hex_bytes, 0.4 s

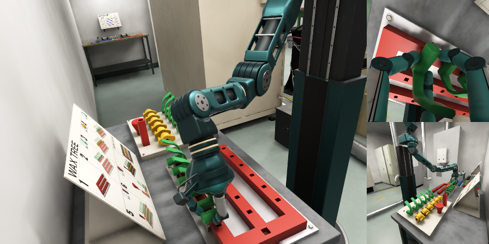R 11 434 408, -1 100 6, -35 -6 94, 35, tips 0 -23 154, 23 14 154, -23 13 155. Base. Camera 1369, -6 44 90, 99 13 0

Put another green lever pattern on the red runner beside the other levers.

7FC7FE8388147E781DDDC800800800800800800800800800800800800
